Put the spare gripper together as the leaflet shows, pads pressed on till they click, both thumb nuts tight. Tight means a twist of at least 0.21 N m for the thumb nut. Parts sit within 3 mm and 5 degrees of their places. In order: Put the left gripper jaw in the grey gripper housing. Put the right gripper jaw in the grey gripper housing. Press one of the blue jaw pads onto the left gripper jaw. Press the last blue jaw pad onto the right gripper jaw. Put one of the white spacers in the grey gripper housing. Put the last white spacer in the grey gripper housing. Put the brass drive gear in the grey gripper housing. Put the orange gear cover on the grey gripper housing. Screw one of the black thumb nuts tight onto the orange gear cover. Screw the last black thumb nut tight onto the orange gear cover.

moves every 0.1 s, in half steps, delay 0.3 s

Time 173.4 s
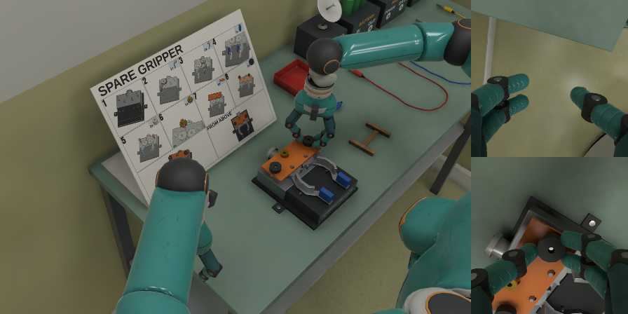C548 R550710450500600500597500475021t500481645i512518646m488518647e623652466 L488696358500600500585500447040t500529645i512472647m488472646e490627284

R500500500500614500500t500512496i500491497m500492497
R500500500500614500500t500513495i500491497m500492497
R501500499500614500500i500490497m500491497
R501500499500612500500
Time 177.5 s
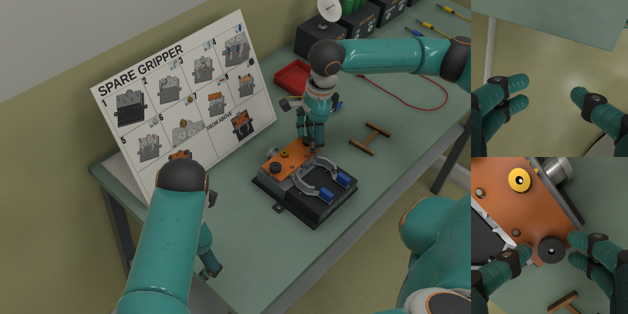C548 R551710450500600500468500595034t500474645i512525647m488526647e623661465 L488696358500600500585500447040t500529645i512472647m488472646e490627284

R500500503500384500500
R499500501500386500500
R499500501500386500500e500482503
R500500503500384500500
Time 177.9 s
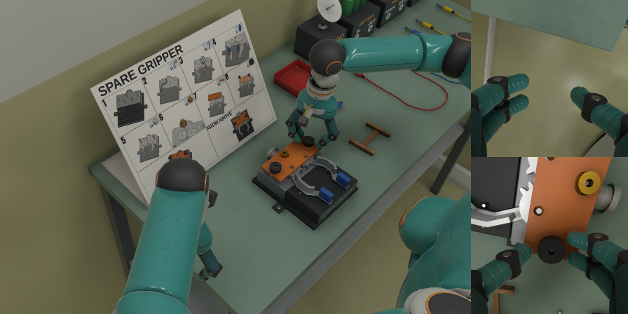C548 R551710450500600500407500537034t500474645i512525647m488525647e624659465 L488696358500600500585500447040t500529645i512472647m488472646e490627284

R500498503500384500500
R500500500500384500500
R497500500500384500500
R497500500500384500500
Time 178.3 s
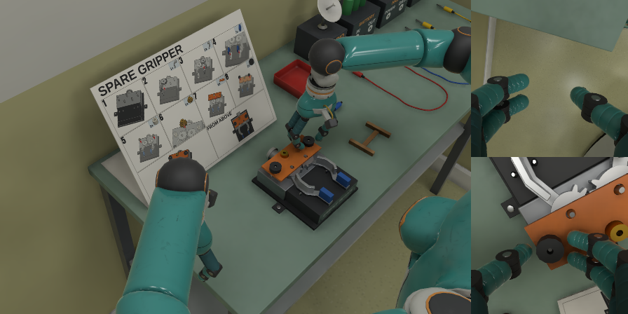C548 R551710450500600500411500454034t500474645i512525647m488525647e624656466 L488696358500600500585500447040t500529645i512472647m488472646e490627284

R497500500500386500500
R499500501501386501500
R500498500501384501500e500486503
R500498500500384500500
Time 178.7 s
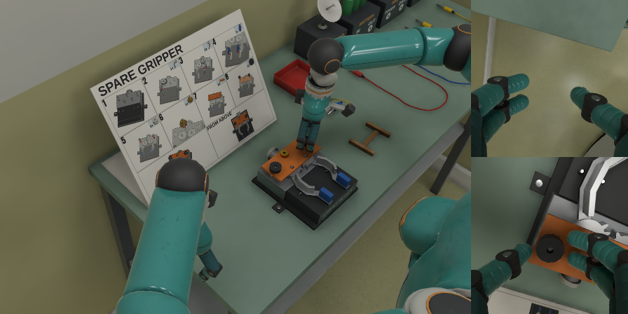C548 R550710451500600499478499402034t500474645i512525647m488525647e624655466 L488696358500600500585500447040t500529645i512472647m488472646e490627284

R499500499500384500500
R497502497500386500500
R499500499500386500500
R499500499500392500500
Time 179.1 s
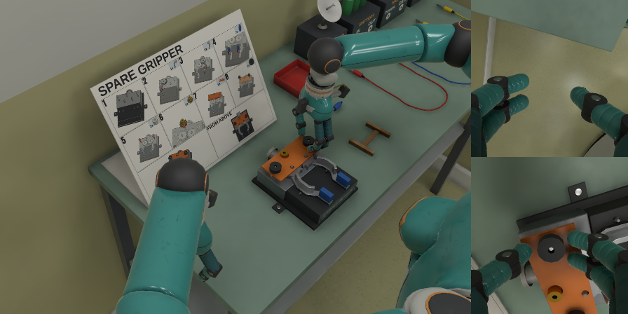C548 R550710451500600500560500420034t500474645i512525647m488525647e623652466 L488696358500600500585500447040t500529645i512472647m488472646e490627284

R500500500501432501500
hold
R500500500500496500500
hold
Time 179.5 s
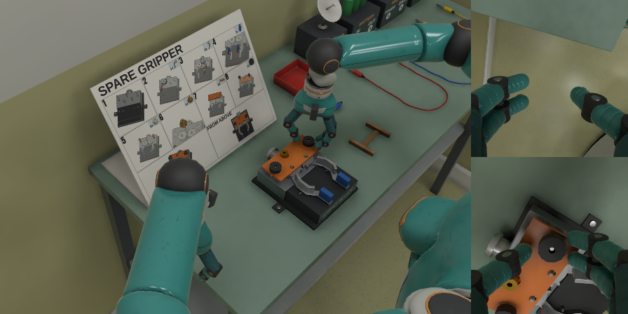C548 R550710450500600500600500492034t500474645i512525647m488525647e623652466 L488696358500600500585500447040t500529645i512472647m488472646e490627284

hold
Rt500504500i500496500m500495500
Rt500505500i500495500m500494500
Rt500505500i500495500m500494500
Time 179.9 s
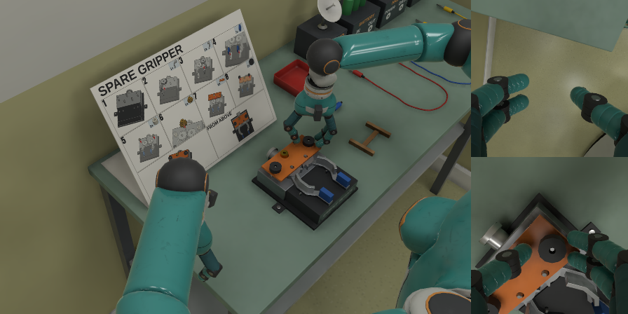C548 R550710450500600500600500503034t500474645i512525647m488525647e623652466 L488696358500600500585500447040t500529645i512472647m488472646e490627284

Rt500505500i500495500m500494500
Rt500505500i500495500m500499500
Rt500505500i500495500
R500500500500504500500t500504499i500497499m500495498
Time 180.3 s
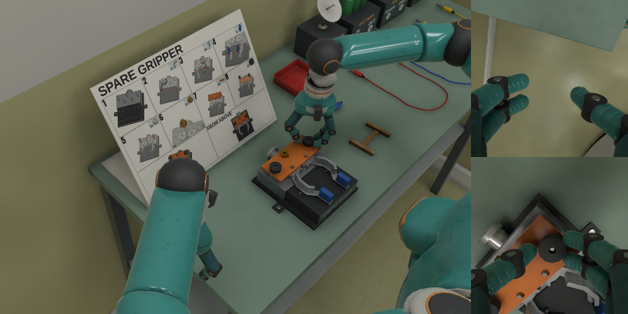C548 R550710450500600500600500503024t500479645i512520647m488520647e623652466 L488696358500600500585500447040t500529645i512472647m488472646e490627284

R500500500500520500500t500511495i500491496m500487496e500494500
R500500500500542500500t500516492i500487494m500484494
R500500500500572500500t500515493m500486495
R500498500500598500500t500515494i500487496
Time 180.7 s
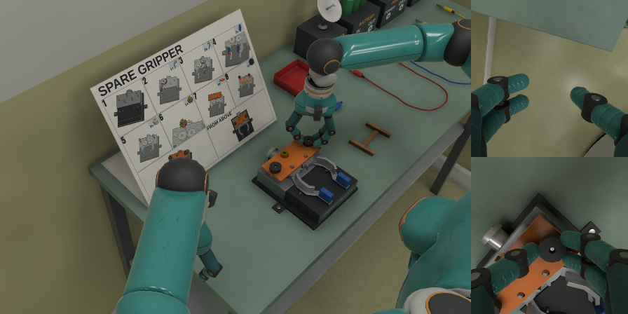C548 R550710450500600500600500500020t500482646i512519647m488519647e623652466 L488696358500600500585500447040t500529645i512472647m488472646e490627284

R501498501500608500500i500488496m500487496
R501498501500612500500
R503498500500612500500e501500501
R503500500500612500500t500518492i500486495m500486495
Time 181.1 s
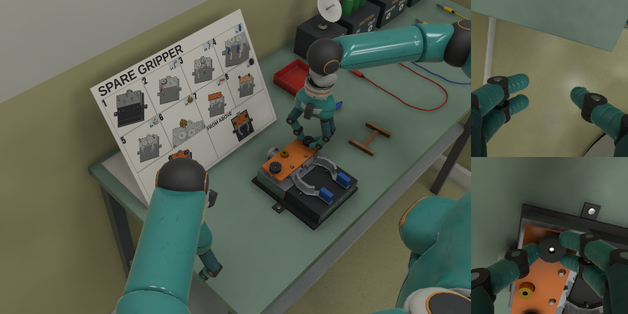C548 R550710451500600500583500444017t500483645i512517646m488517646e623652466 L488696358500600500585500447040t500529645i512472647m488472646e490627284

R503500500500612500500t500521490i500485494m500484494
R501500499500612500500t500523489i500483493m500482493
R501500499500612500500
R503500497500612500500m500483493
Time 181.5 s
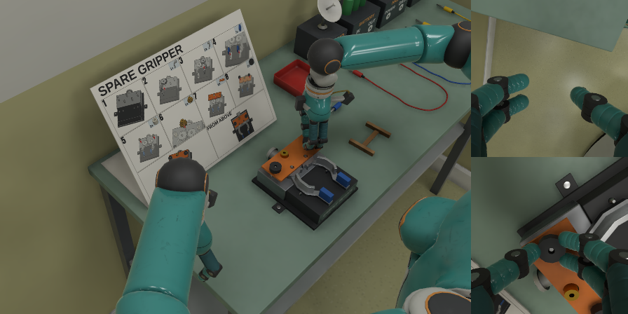C548 R550710451500600500514500401017t500483645i512517646m488517646e624653466 L488696358500600500585500447040t500529645i512472647m488472646e490627284

R503500497500612500500e503504500
R503498497500612500500
R500498497499612501500
R500498497499612501500
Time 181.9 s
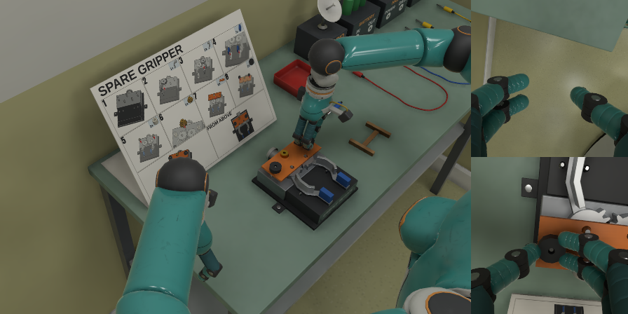C548 R551710451500600500435500424016t500483645i512516646m488516646e624656466 L488696358500600500585500447040t500529645i512472647m488472646e490627284

R500498497499612499500
R499500496499612499500e497506497
R499500496500612500500
R499500496500612500500
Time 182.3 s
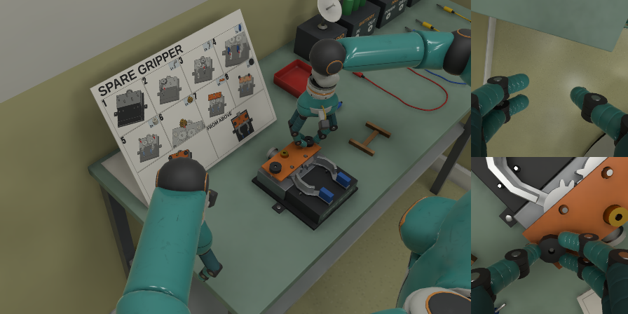C548 R551710450500600500400500498016t500483645i512516646m488516646e624657466 L488696358500600500585500447040t500529645i512472647m488472646e490627284

R497500497500610500500
R497500497500604500500
R497500497500566500500
R499500499500524500500
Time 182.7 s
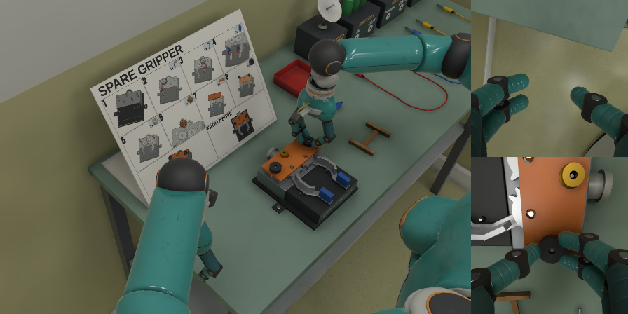C548 R551710450500600500431500573016t500483645i512516646m488517646e624659465 L488696358500600500585500447040t500529645i512472647m488472646e490627284

hold
hold
R500500500500530500500
R499500501500562500500e500502500
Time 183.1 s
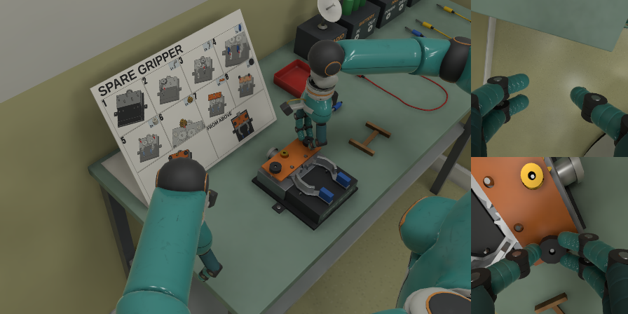C548 R551710450500600500464500593016t500484645i512516646m488517647e623661464 L488696358500600500585500447040t500529645i512472647m488472646e490627284

R497500500500572500500
R500500500500568500500
R500500500500544500500
hold
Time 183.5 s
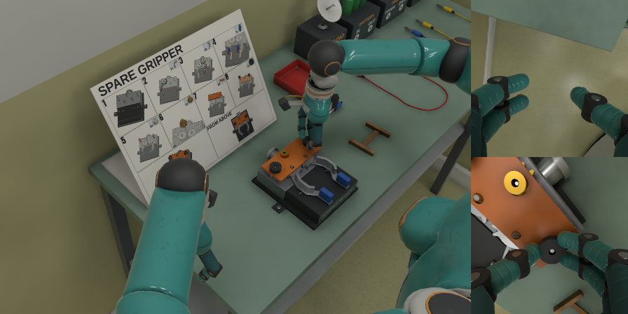C548 R550710450500600500492500600016t500484645i512516646m488517647e623662464 L488696358500600500585500447040t500529645i512472647m488472646e490627284

Ri500485494m500480492
hold
Rt500516493i500489496m500485495
Rt500506498i500496499m500495499
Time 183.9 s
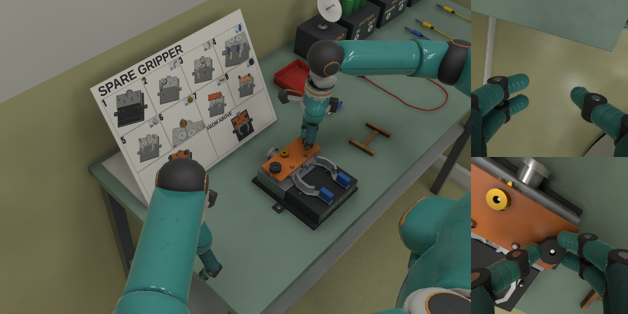C548 R550710450500600500517500599016t500484645i512515646m488518647e623663464 L488696358500600500585500447040t500529645i512472647m488472646e490627284

Rt500499500i500501500m500501500
Rt500498500i500502500m500502500
Rt500497500i500503500m500503500
Rt500496500i500505500m500503500
R503500500500502500500t500490500i500511500m500509499
Ri500512500m500507499
Ri500508500m500504500
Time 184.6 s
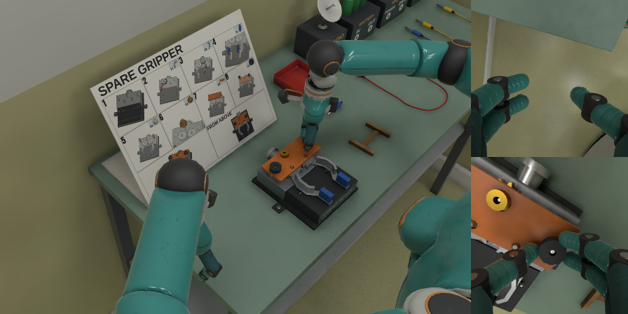C548 R550710450500600500517500599022t500481645i512517646m488521647e623663464 L488696358500600500585500447040t500529645i512472647m488472646e490627284

Ri500502500
R500496500
R500480500
R504460501e500474506
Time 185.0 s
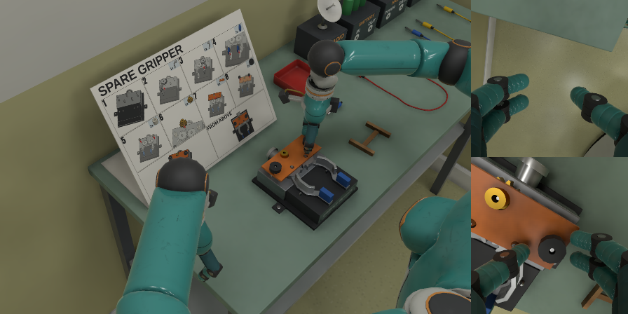C548 R550710450500600500518500598040t500471645i512529646m488528646e623663464 L488696358500600500585500447040t500529645i512472647m488472646e490627284

R517442506e514448514
R534434512e531444520
R562446524e559462524
R584466533e584466524
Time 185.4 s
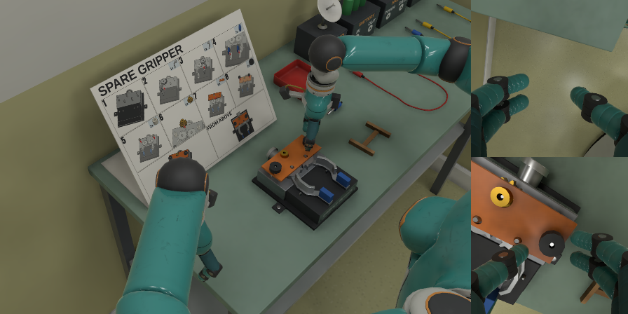C548 R551706450500600500518500598040t500471645i512528646m488528647e623660464 L488696358500600500585500447040t500529645i512472647m488472646e490627284

R589476531e592458520
R579480524e582464513
R556488518
R532490513
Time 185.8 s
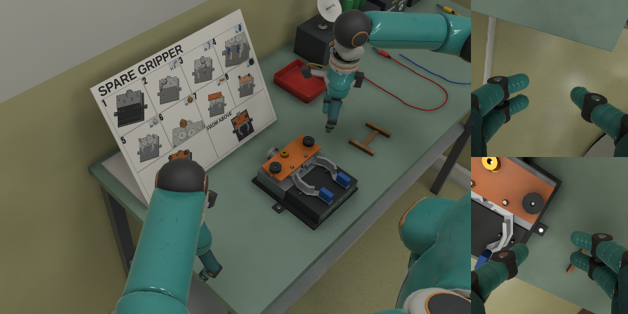C548 R563695454500600501518500598040t500471645i512528646m488528647e635650469 L488696358500600500585500447040t500529645i512472647m488472646e490627284

R515494507
R506498503
hold
hold
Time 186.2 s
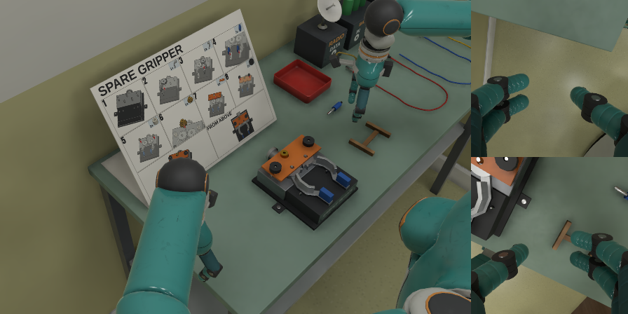C548 R576691459499600500518500598040t500471645i512528646m488528647e649645471 L488696358500600500585500447040t500529645i512472647m488472646e490627284

hold
hold
hold
hold
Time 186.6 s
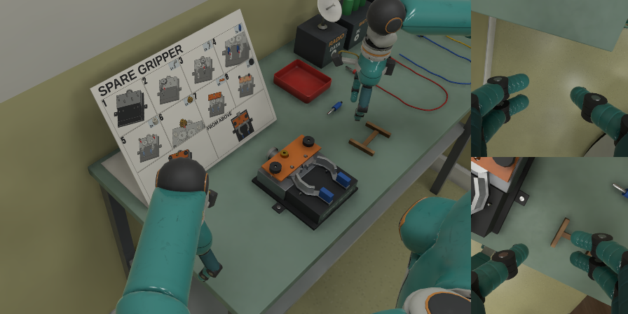C548 R577691459500600500518500598040t500471645i512528646m488528647e650645471 L488696358500600500585500447040t500529645i512472647m488472646e490627284

hold
hold
hold
hold
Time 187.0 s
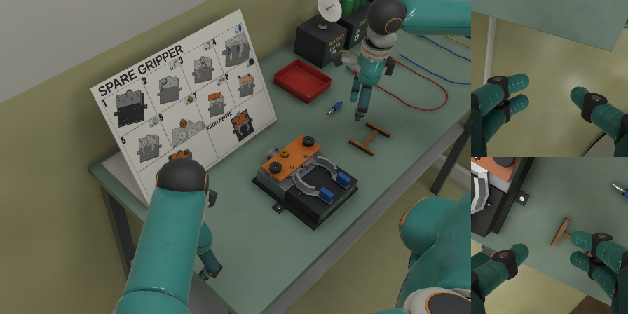C548 R577691459500600500518500598040t500471645i512528646m488528647e650645471 L488696358500600500585500447040t500529645i512472647m488472646e490627284

done
